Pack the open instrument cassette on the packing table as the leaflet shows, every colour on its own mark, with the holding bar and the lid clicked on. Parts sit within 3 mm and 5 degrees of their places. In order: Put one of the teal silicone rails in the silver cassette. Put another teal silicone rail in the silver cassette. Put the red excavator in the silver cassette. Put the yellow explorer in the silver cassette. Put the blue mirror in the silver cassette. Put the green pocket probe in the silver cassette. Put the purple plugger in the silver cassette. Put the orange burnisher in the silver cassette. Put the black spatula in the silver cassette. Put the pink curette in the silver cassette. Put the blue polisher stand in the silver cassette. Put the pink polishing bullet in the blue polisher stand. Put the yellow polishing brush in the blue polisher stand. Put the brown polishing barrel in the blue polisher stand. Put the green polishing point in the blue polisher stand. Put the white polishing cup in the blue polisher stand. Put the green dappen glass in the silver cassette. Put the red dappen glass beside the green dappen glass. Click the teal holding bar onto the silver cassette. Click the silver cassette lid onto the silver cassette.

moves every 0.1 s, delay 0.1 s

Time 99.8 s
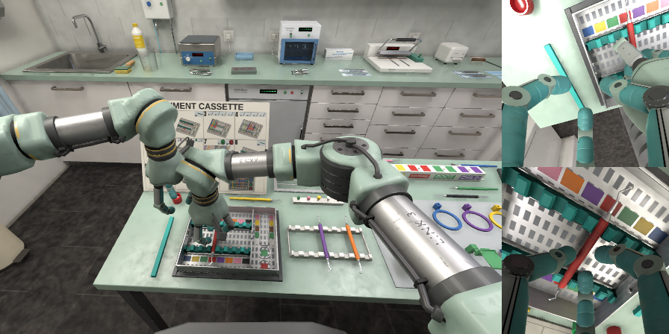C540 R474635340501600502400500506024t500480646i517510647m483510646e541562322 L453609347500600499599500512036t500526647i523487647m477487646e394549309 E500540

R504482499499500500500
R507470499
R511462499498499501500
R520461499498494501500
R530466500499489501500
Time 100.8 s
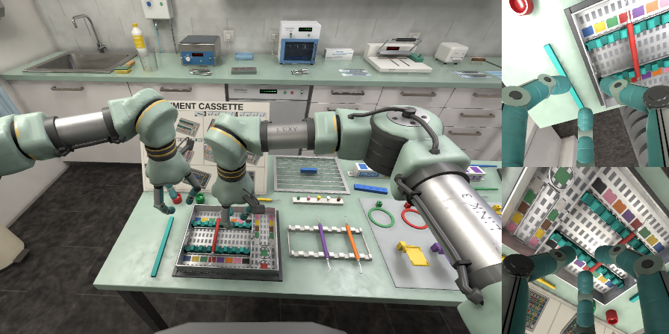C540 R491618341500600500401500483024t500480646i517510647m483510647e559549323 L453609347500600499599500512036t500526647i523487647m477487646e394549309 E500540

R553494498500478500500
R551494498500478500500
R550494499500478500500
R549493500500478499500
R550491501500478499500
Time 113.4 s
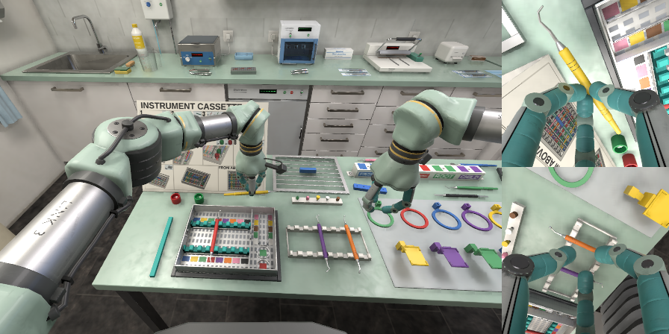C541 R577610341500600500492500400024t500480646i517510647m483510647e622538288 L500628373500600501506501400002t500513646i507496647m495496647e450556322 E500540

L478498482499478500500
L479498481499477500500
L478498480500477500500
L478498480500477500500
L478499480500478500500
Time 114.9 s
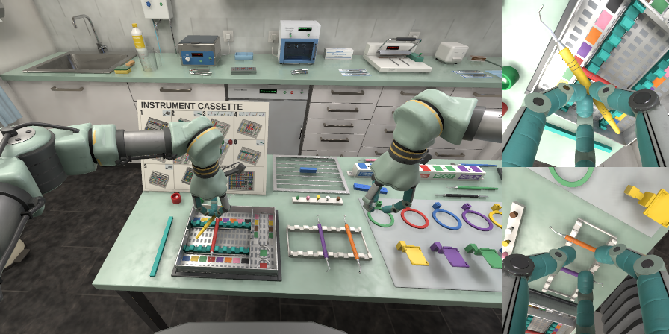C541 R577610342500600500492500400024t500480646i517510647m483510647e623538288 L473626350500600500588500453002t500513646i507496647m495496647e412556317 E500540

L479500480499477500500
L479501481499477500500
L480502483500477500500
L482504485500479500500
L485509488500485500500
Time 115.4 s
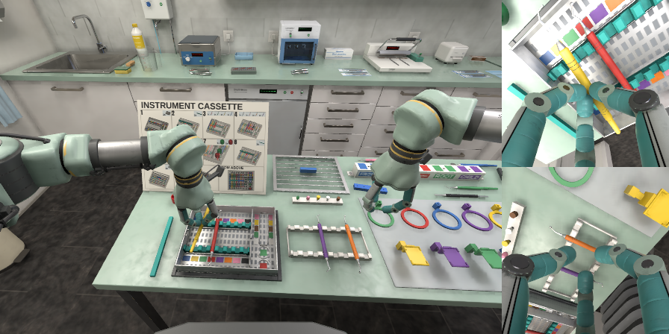C541 R577610342500600500491500400024t500480646i517510647m483510647e623538288 L465627342500600500599500485002t500513646i507496647m495496647e402558312 E500540

L489515490
L494517494500497500500
L498515497
L500509498
L501504498
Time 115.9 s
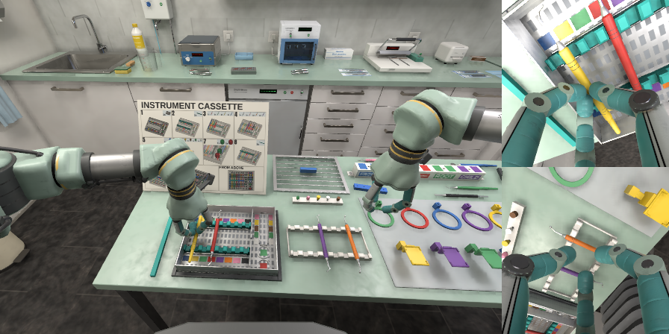C541 R578610342500600500492500400024t500480646i517510647m483510647e623538289 L462633340500600500600500496002t500513646i507496647m495496647e398562310 E500540

hold
L500499499
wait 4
L500499500
hold
hold
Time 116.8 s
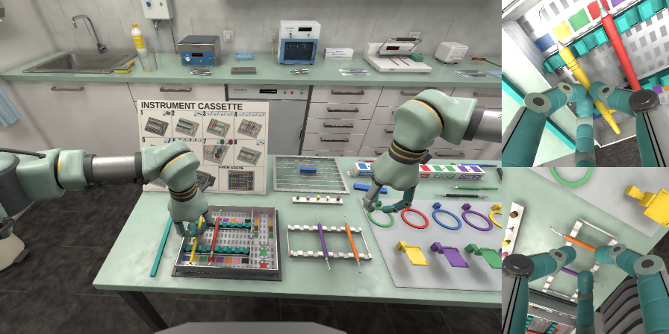C541 R578610342500600500492500400024t500480646i517510647m483510647e623538288 L462634340500600500600500496002t500513646i507496647m495496647e399563310 E500540

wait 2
L500499499
L500499500499500500500
L500500500498500500500
L500501500
L500503499498500500500
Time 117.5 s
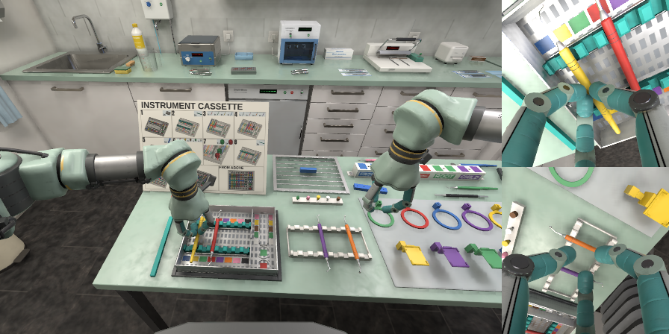C541 R578610342500600500491500400024t500480646i517510647m483510647e623538289 L462634340500600499600500496002t500513646i507496647m495496647e399563310 E500540

L500504499
L500504499
L500503499
L500502499
hold
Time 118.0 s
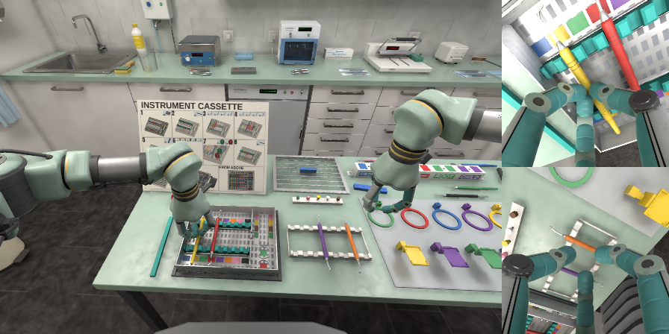C541 R578610342500600500492500400024t500480646i517510647m483510647e623538288 L462636340500600497600500495002t500513646i507496647m495496647e400564311 E500540

hold
hold
Lm507505496
Lt500497498i497502497m503502497
Lt500502500i504498499m495498499
Lt500504500i508495500m490495500
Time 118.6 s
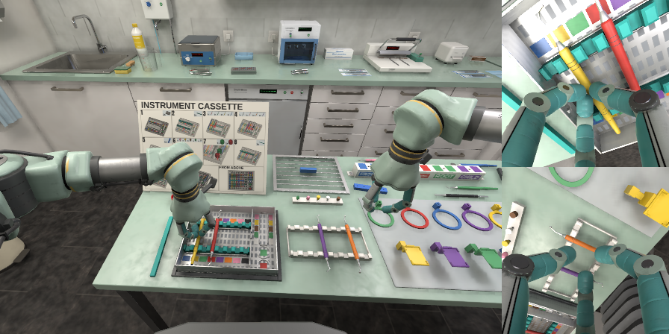C541 R578610342500600500492500400024t500480646i517510647m483510647e623538289 L462636340500600497600500495003t500513646i507496646m495496647e400564311 E500540

Lt500505501i508495501
hold
Lt500501500
hold
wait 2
L500492499
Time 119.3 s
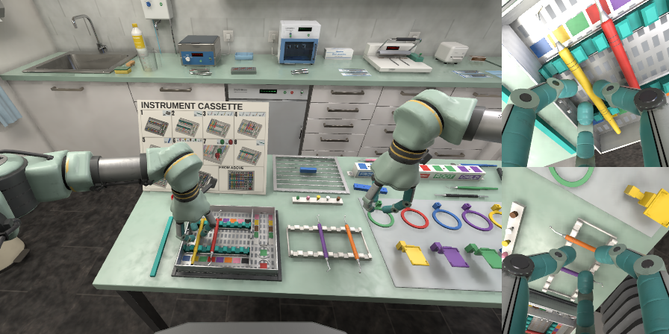C541 R578610342500600500492500400024t500480646i517510647m483510647e623538288 L462636340500600497600500495020t500518646i516491647m485491647e400564311 E500540

L499484500501500500500
L498473500
L496466499502500500500
L489461495
L481460490502500500500
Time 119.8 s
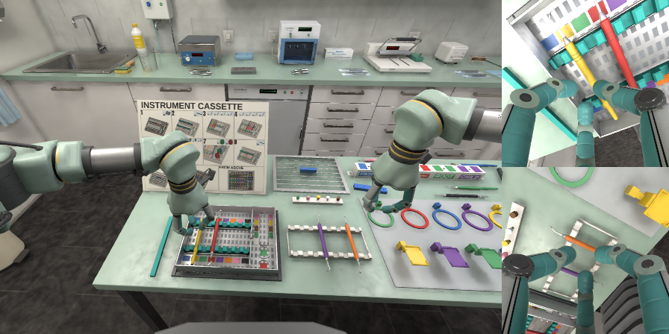C541 R577610342500600499492500400024t500480646i517510647m483510647e623538288 L462628340500600499600500495020t500518646i516491647m485491647e399560310 E500540

L470466485
L462472483
L457479481
L454481480
L454483479
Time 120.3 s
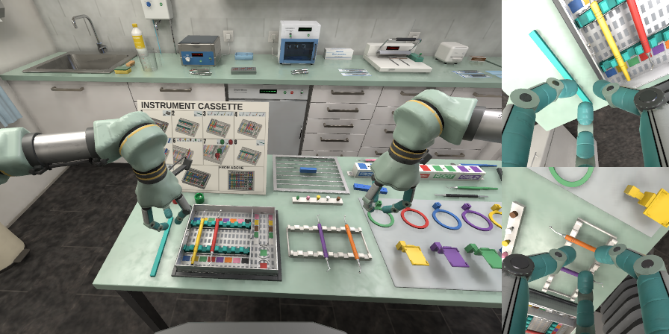C541 R577610342500600500491500400024t500480646i517510647m483510647e623538289 L448615335500600501600500496020t500518646i516491647m485491647e388551302 E500540

L455482479
L460484481
L465486484
L473489488
L480491492
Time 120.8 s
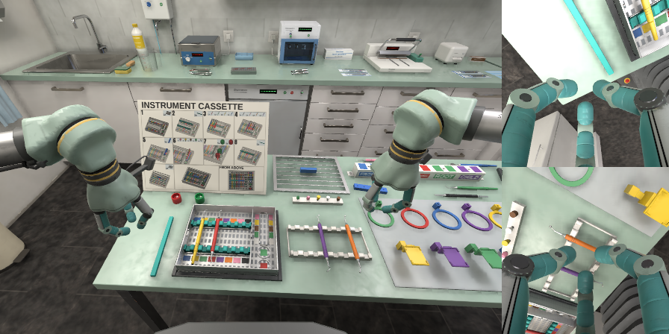C541 R578610342500600500492500400024t500480646i517510647m483510647e623538289 L432609328501600501600500496020t500518646i516491647m485491647e374547288 E500540

L489494496
hold
hold
hold
hold
hold
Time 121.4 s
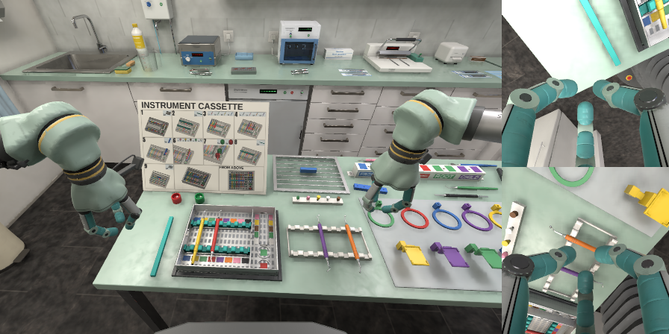C541 R578610342501600499492500400024t500480646i517510647m483510647e623538289 L427608326500600500600500496020t500518646i516491647m485491647e370547283 E500540

B499498501
B498493505
B496486512
L502498498 B493477519
B490469525
L504497497500500500500 B488461530
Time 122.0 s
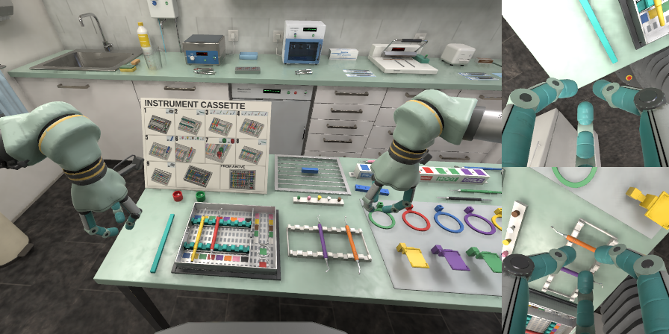C541 R578609342501600499492499400024t500480646i517510647m483510647e625538289 L428608325501600500600499496020t500518646i516491647m485491647e373546282 E500540

B487455536
B485448541
B484442546
B483437550
B482433554
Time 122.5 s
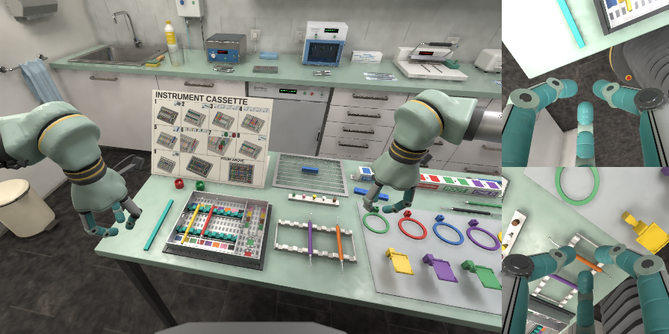C540 R574607339501600500491500400024t500480646i517510647m483510647e621536287 L423605325501600500600499495020t500518646i516491647m485491647e369544279 E500540

B481429557
B480426558
B480425559
L501499500 B480425560
B480425560
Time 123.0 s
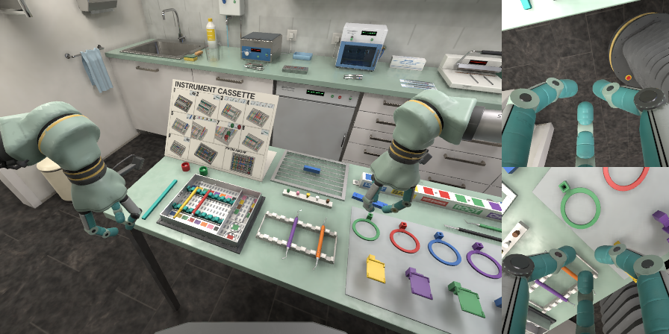C541 R582605343501600500493500400024t500480646i517510647m483510647e629534291 L432603325501600500600499497020t500518646i516491647m485491647e376542281 E500540

B480425559
B481428557
B481431555
B482435552
B483439548
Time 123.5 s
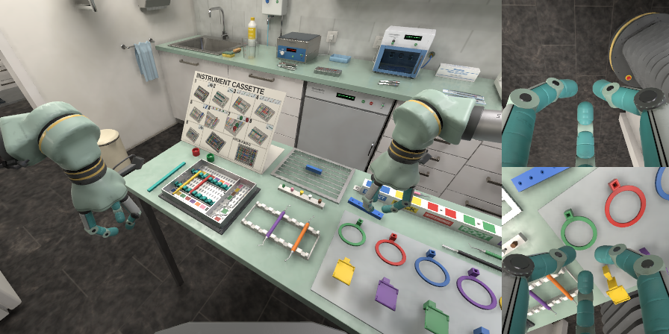C541 R575608344500600500492500400024t500480646i517510647m483510647e623537293 L425606327501600500600499496020t500518646i516491647m485491647e371545281 E500540

B485445544
B486452539
B488459533
B490466527
B492473521
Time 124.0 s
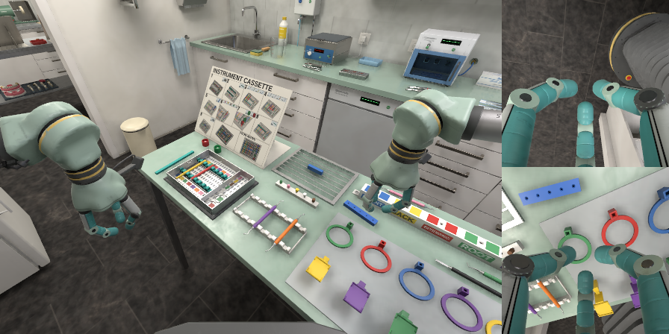C540 R578608343500600500492500400024t500480646i517510647m483510647e623537291 L427606327500600500600500496020t500518646i516491647m485491647e371545282 E500540

B494482515
B497490508
hold
hold
hold
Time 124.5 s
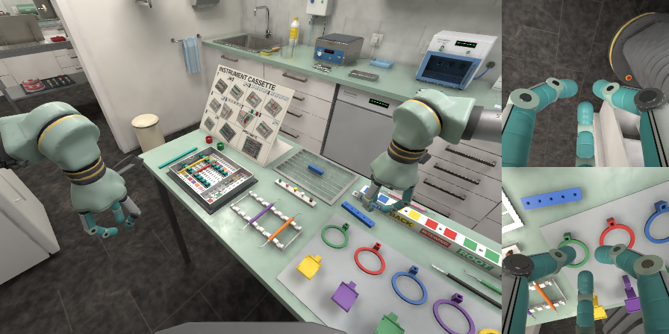C541 R577608342500600500492500400024t500480646i517510647m483510647e621536290 L426605326500600500600500496020t500518646i516491647m485491647e369545283 E500540

hold
hold
hold
hold
hold
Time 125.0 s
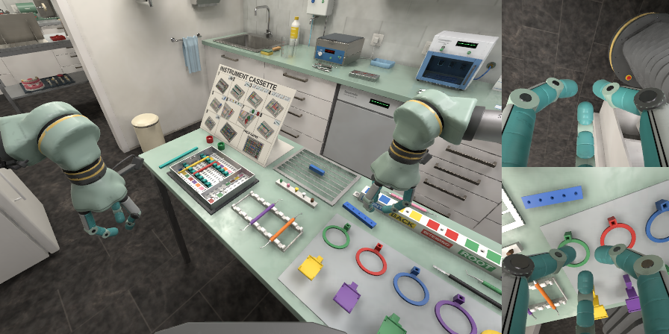C541 R576610340501600500492500400024t500480646i517510647m483510647e622539288 L426608323501600500600499496020t500518646i516491647m485491647e369547280 E500540

hold
E498500
E482501
E453502
E422504
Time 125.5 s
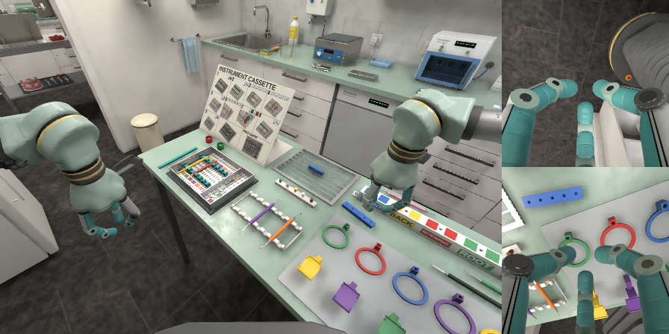C541 R576610341501600500492500400024t500480646i517510647m483510647e622539288 L426608323501600500600499497020t500518646i516491647m485491647e369547280 E499540

E406504
E412504
E439503
hold
hold
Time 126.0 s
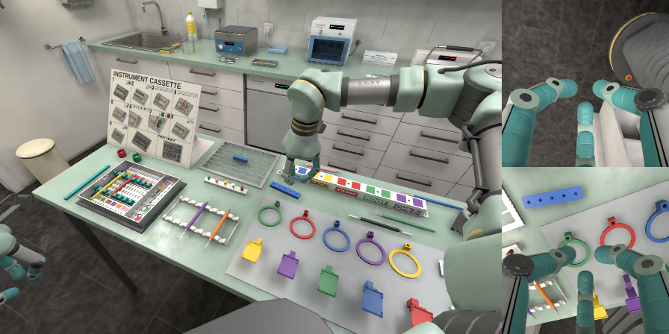C542 R525612365501600500529500404024t500480646i517510647m483510647e587541332 L391610294501600500594499533020t500518646i516491647m485491647e355549233 E477541

hold
hold
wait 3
Rt500491503i508504503m492504503
Rt500474506i525514506m475514506
Rt500455504i542524503m459524503
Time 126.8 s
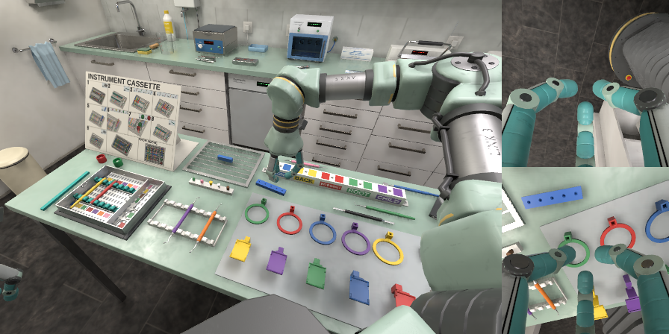C541 R521609365501600500536500407024t500480647i517510647m482510647e585537338 L393607285501600500592499540020t500518646i516491647m485491647e361546221 E474541

Rt500450497i544526497m456526497
Rt500467495i531518494m469518494
Rt500481495
hold
hold
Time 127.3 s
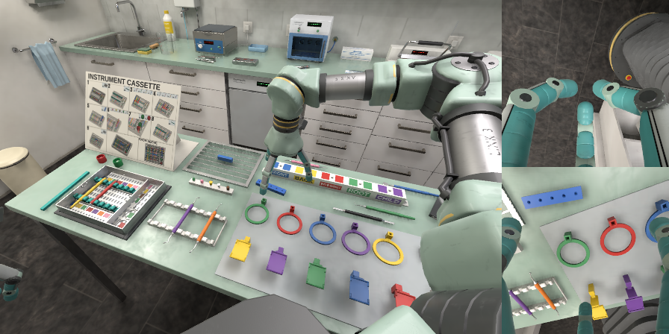C541 R521609365501600500536500407142t500420648i569540648m431540648e585537338 L393607285501600500592499540020t500518646i516491647m485491647e361546221 E474541

R508499500500501500500t500502500i499499500m501499500
R517500501500503500500t500506500i497498500m503498500
R530499502500506500500i496498500m504498500
R540499503500507500500t500508499i494497499m506496499
R549498504500509500500t500504500i499500500m501499500
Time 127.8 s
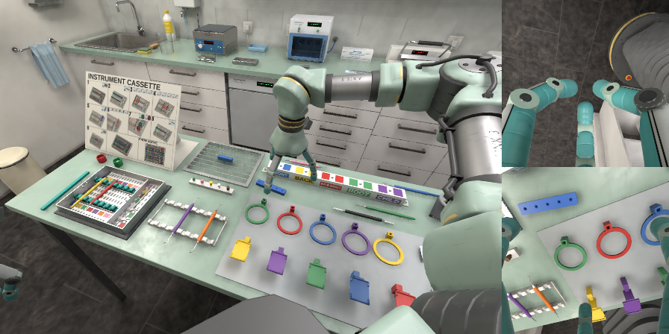C541 R526609366501600500534499406139t500422647i567539647m433539647e589538336 L393607285501600500592499540020t500518646i516491647m485491647e361546221 E474541

R554498504500510500500t500504501i494497502m506496502
R556499504500511500500t500503500i495497500m505497500
R557501504500511500500t500509499i492495499m509495499
R557502506501510500500t500509499i494496498m507496498
R557502507501510499500t500508500i492495499m509495499
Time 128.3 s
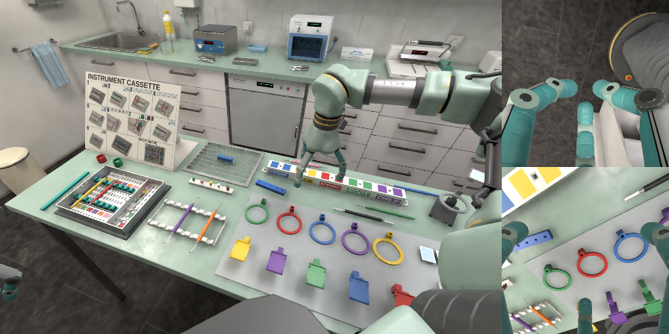C541 R547609368500600500520500402120t500431647i559534648m442533647e604541327 L393606285501600500592499540020t500518646i516491647m485491647e361546221 E474541

R557501507500510499500t500506500i490494500m511494500
R557500507500511499500t500506500i489494500m511494500
R557501506500511500500t500507500i489494500m510494500
R557502505500511500500t500507500i490494499
R558503505500511500500t500508500i490494495m509495495
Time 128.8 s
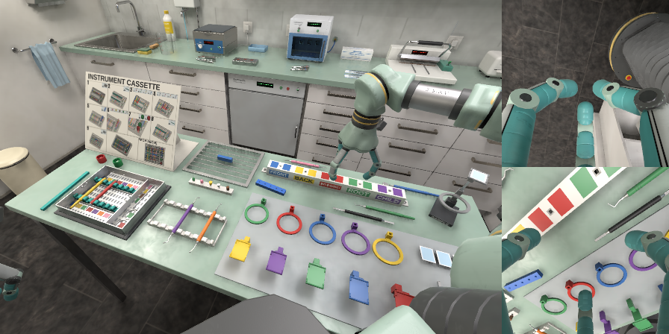C541 R569610371500600500506500400093t500442647i546527647m455526646e616546316 L393606285501600500592499540020t500518646i516491647m485491647e361546221 E474541

R560503505500511499500t500508500i494496496
R559502506501511499500t500509500i495497494m506497494
R559500507501510499500t500512493i493496490m508496490
R557497507501510500500t500512490i490494491m510494492
R557496507500510500500t500512487i490494494m510494494
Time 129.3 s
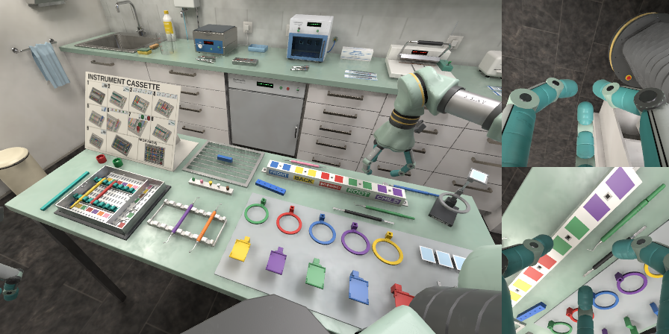C541 R596612375500600500489500401061t500457645i532518638m468518638e623551309 L393606285500600500592499540020t500518646i516491647m485491647e361546221 E474541

R556497506500511500500t500510492i491495498m509495498
R556500506500511499500t500507496i495497499m505497499
R553508506500510499500t500505499i495498500m505497500
R549516507500509499500t500504500i495498500m504498500
R539524506501506499500t500506500i496498500
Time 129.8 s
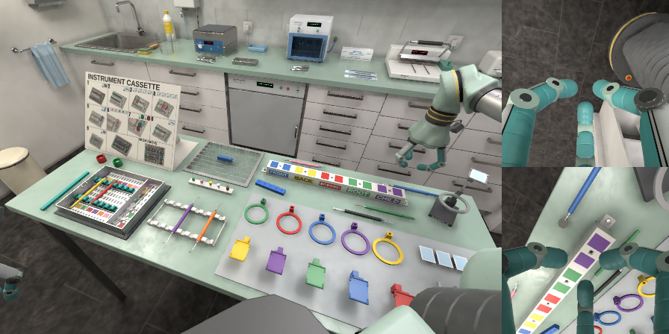C541 R618612378499600500475500403034t500472633i521512633m480512633e623552307 L393606285500600500592499540020t500518646i516491647m485491647e361546221 E474541

R531526505501504499500t500506500m502499500
R521523504501502499500
R514517503t500500499i498499499m502499499
R507509501t500502498i495497497m505497497
Rt500500499i499499499m501499499
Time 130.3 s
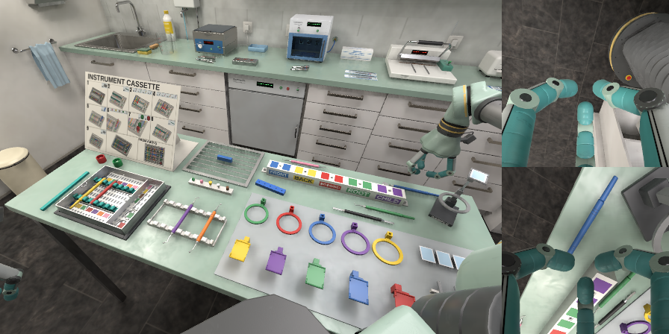C541 R634622381500600500467500406023t500479632i516510632m484510633e620553312 L393606285500600500592500540020t500518646i516491647m485491647e361546221 E474541

R500499498500501500500t500503500i498498499m503498499
Rt500501502i503502502m497501502
Rt500501501
hold
hold
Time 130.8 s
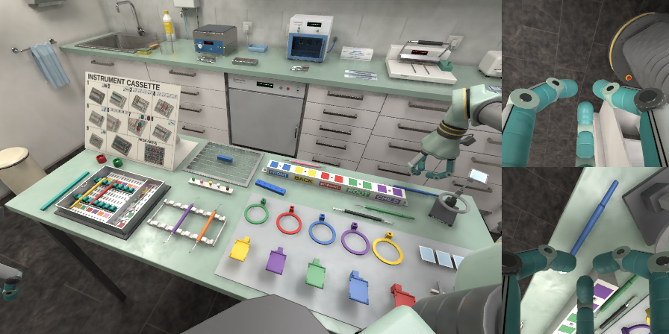C541 R634624381500600500466500406019t500481633i515508632m485508632e619553313 L393606285500600500592499540020t500518646i516491647m485491647e361546221 E474541

R496497499
R493496500
R489495502
R487494503
R486493503
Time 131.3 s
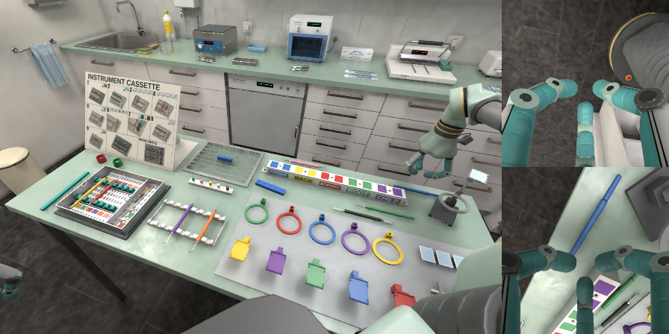C541 R632623382500600500466500406021t500481633i516510633m483509633e619553313 L393606285500600500592500540020t500518646i516491647m485491647e361546221 E474541

R487493502
R488494501
R491495500
R494496499
hold
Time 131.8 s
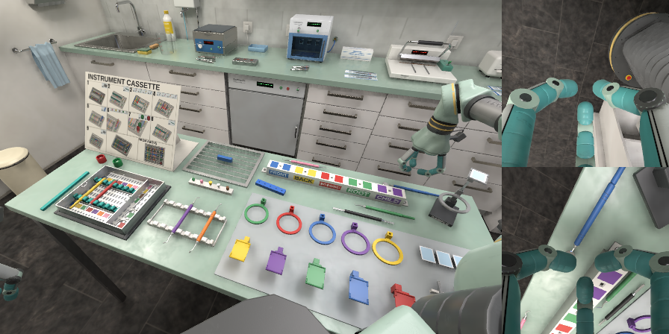C541 R628621383500600500466500406021t500481633i516510633m483509633e619552313 L393606285500600500592499540020t500518646i516491647m485491647e361546221 E474541

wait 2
Rt500497502i502501502m498502502
Rt500487510i514508511m486508511
Rt500464516i533519516m467520516
Rt500446511i546527511m454527511
Rt500455503i540523502m460523502
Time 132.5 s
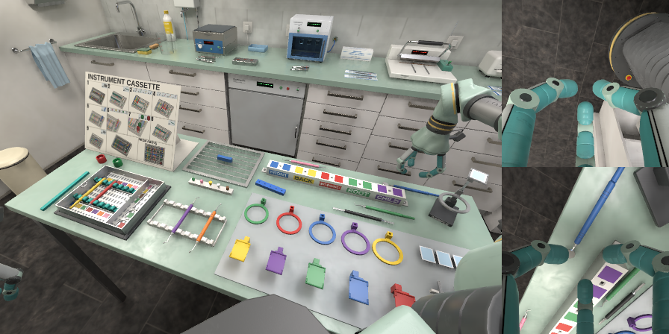C541 R627621383500600500466500406054t500465644i531518644m469518644e619552313 L393606285500600500592499540020t500518646i516491647m485491647e361546221 E474541

hold
Rt500489498
hold
hold
Ri501500500
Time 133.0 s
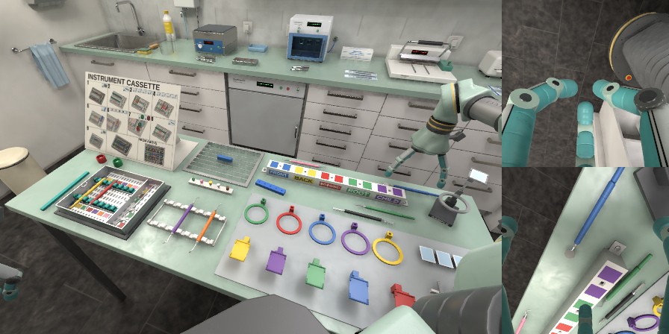C541 R627621383500600500466500406142t500418647i570541646m430540647e619552313 L393606285500600500592499540020t500518646i516491647m485491647e361546221 E474541

Rt500512500i492495500m508496500
Rt500513500i489493500m511494500
Rt500511500i490494500m510494500
Rt500507500i490494500m509494500
Rt500506500i490494500m510494500
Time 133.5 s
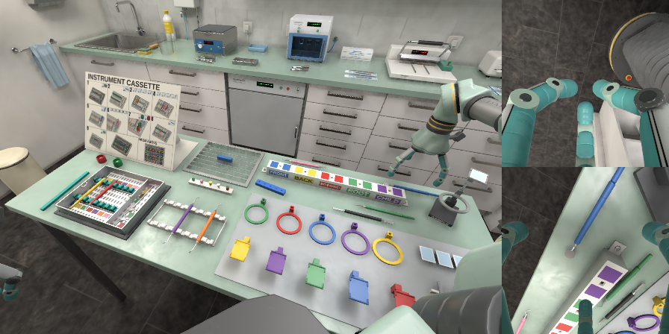C541 R627621383500600500466500406125t500429647i561535647m439536647e619552313 L393606285500600500592499540020t500518646i516491647m485491647e361546221 E474541

Rt500505500i490494500m510494500
Rt500506500i490494500m510495500
Rt500507500i490494500m510494500
Rt500508500i490494500m510494500
Rt500508500i490494500m510494500
